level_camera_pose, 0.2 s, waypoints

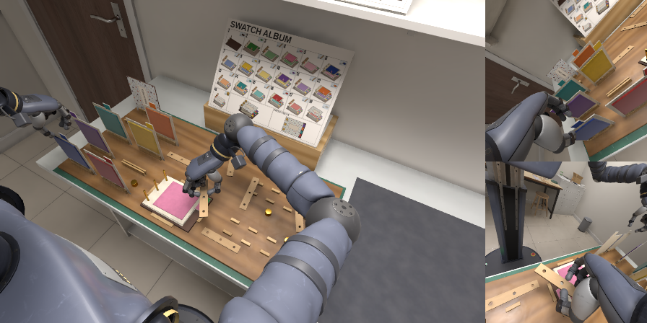R -87 637 420, 3 98 -20, -98 0 -19, 9, tips 18 29 107, 18 61 109, 7 45 63, -10 43 56, -22 42 51. L -508 544 575, -13 99 11, -48 3 -88, 26, tips 15 -26 124, 24 -68 126, 6 -67 125, -10 -40 66, -22 -39 60. Base. Camera 748, 3 76 65, 100 -3 0
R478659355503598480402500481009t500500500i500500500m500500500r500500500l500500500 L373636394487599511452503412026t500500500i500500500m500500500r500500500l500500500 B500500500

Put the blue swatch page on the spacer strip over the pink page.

R466660362499598481400499504000t500505496i502492496l501500501 Ll501500499
